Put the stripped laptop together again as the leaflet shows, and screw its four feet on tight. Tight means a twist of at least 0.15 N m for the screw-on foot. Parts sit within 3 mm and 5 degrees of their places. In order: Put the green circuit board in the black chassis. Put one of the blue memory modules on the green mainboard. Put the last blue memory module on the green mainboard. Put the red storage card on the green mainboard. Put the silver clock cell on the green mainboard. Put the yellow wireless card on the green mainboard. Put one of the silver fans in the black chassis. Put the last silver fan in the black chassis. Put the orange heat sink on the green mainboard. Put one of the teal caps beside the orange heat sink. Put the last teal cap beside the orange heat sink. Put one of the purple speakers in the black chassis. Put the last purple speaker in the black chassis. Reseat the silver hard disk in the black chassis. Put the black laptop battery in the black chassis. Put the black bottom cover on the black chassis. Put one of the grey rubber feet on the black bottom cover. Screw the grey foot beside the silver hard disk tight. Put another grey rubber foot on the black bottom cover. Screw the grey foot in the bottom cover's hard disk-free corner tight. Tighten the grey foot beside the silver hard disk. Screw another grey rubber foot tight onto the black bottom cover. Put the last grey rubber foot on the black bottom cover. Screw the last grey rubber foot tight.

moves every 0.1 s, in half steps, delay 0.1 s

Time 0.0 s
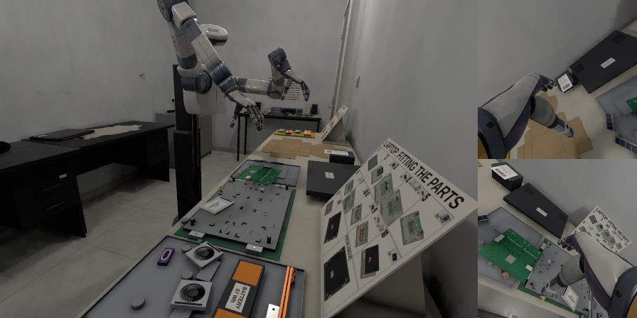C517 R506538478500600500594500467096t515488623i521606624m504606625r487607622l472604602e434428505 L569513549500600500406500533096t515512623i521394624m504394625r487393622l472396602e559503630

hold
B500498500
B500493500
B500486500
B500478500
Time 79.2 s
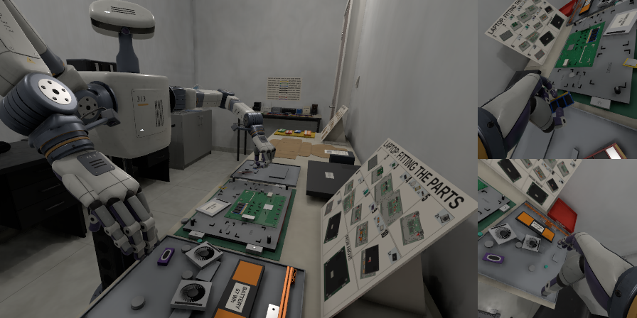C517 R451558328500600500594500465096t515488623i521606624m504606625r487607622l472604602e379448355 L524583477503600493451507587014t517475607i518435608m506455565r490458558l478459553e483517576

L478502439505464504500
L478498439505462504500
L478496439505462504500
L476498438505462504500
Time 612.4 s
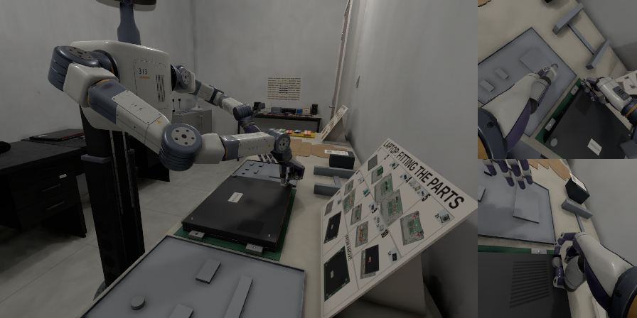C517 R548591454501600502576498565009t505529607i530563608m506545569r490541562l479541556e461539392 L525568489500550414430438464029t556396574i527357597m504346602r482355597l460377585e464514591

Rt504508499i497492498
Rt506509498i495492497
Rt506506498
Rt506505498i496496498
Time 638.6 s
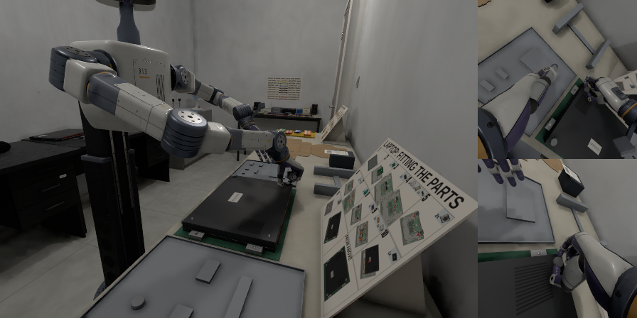C517 R547592454501600501583498555010t515529607i518563608m506545563r490542556l478542551e465529388 L524568489500550414430438464029t556396574i527357597m504346602r482355597l460377585e464514591

hold
hold
R500500500500500500500
hold
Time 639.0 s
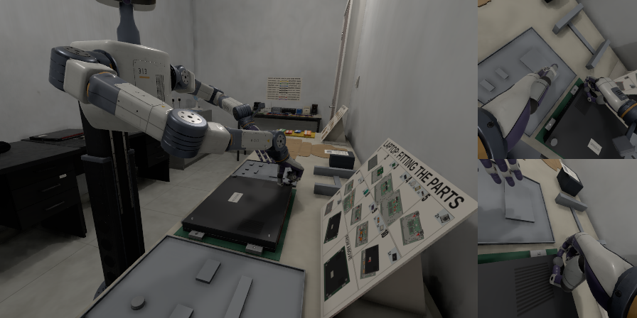C517 R547592454502600501584498554010t516529607i518563608m506545563r490542556l478542551e465529387 L524568489500550414430438464029t556396574i527357597m504346602r482355597l460377585e464514591

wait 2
Rt505510496i501491495
Rt502504498i500496498
Rt500499500i500501500
Rt499497500i500503500
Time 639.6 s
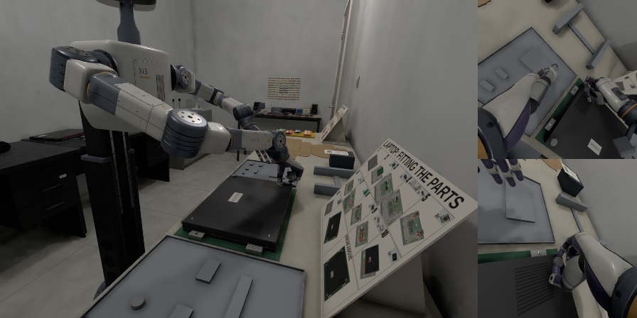C517 R547592454501600501584498554010t516529607i518563608m506545563r490542556l478542551e465529387 L525568489500550414430438464029t556396574i527357597m504346602r482355597l460377585e464514591

Rt499494501i500505500
Rt500494500i500506500m500499504r500500503l500499501
Rt501498499i500503499m500498507r500499504l501498505
Rt501501499i499501499m500498507r501497504l500499504
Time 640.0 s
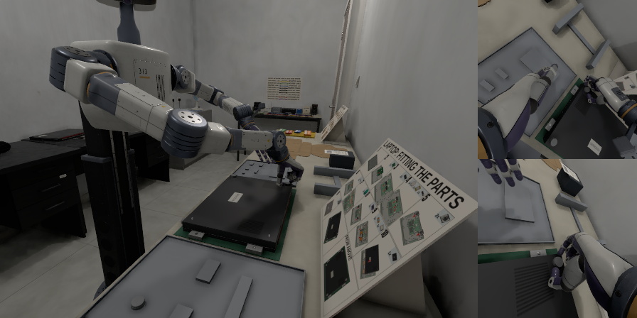C517 R548592454501600501584498554019t516523607i518569608m506544567r490542559l478540553e465529387 L525568489500550414430438464029t556396574i527357597m504346602r482355597l460377585e464514591

Rm500500506r500499505l500499503
Rm500500504r500499505l500500502
Rm500500503
Rl500500502
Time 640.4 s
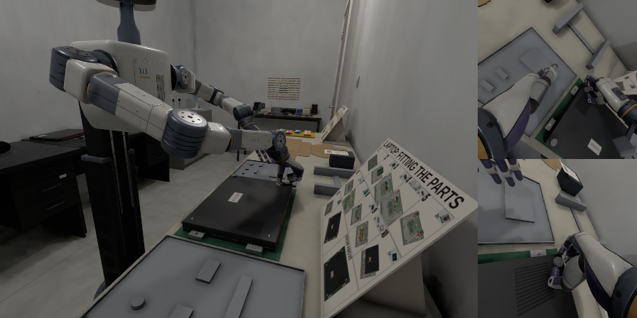C517 R548592454501600501584498554016t517525606i517569608m506543573r490540565l478540557e465529387 L525568489500550414430438464029t556396574i527357597m504346602r482355597l460377585e464514591

Rr500500501
Rr500500501l500500502
R500486500
R500470500500502500500l501500501
R477468509500498500500
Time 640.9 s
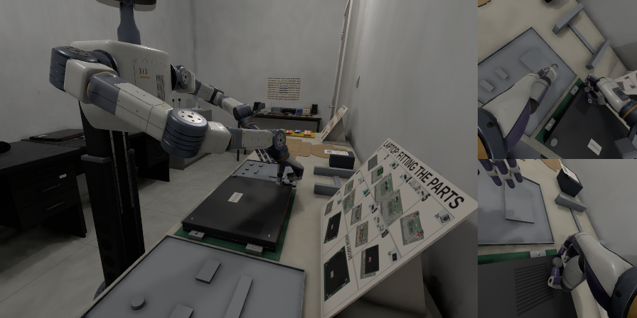C517 R547589454502600501584498554016t517525606i517569608m506543574r490540566l478540559e465528387 L525568489500550414430438464029t556396574i527357597m504346602r482355597l460377585e464514591

R448480521500492500500
R429492529500488503500
R423498529500486503500
R421500528500486500500e485506471
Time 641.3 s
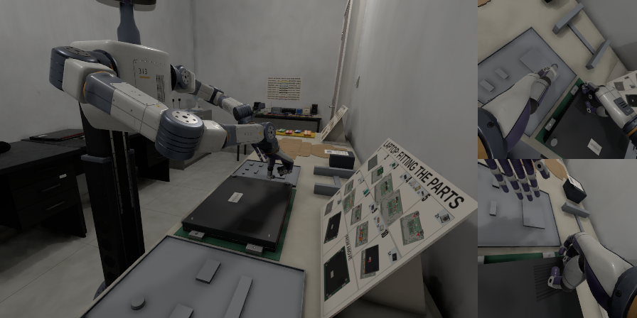C517 R534586460501600501580499560016t517525606i517569608m506543574r490540566l479540559e462529380 L525568489500550414430438464029t556396574i527357597m504346602r482355597l460377585e464514591

R419500531500486500500
R419500531500488500500
R420502529499488502500
R419502528500486503500
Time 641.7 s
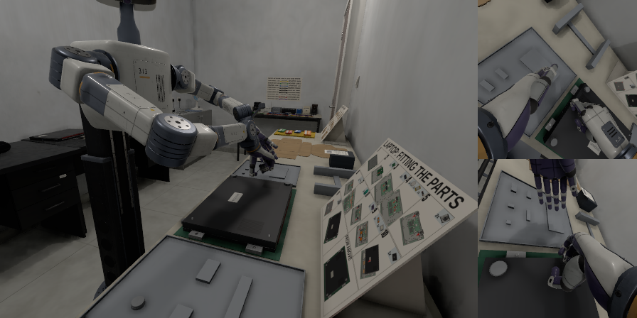C517 R517586466501600501574498567016t517525606i517569608m506543574r490540566l479540559e459532376 L525568489500550414430438464029t556396574i527357597m504346602r482355597l460377585e464514591

R417498530502486501500e489508488
R424502528500488500500
R437504522499490502500
R453510518
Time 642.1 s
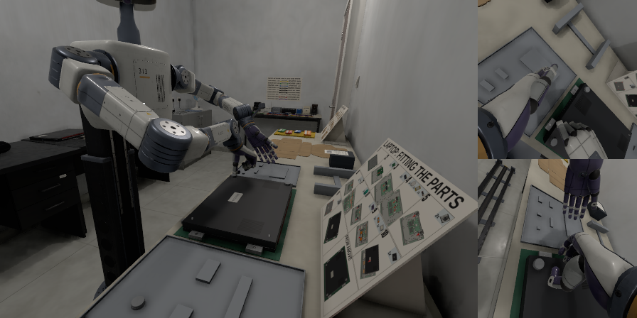C517 R501586471501600501568499573016t517525606i517569608m506543574r490540566l479540559e457534374 L525568489500550414430438464029t556396574i527357597m504346602r482355597l460377585e464514591

R470516511
R482512509500498500500
R495504503
hold
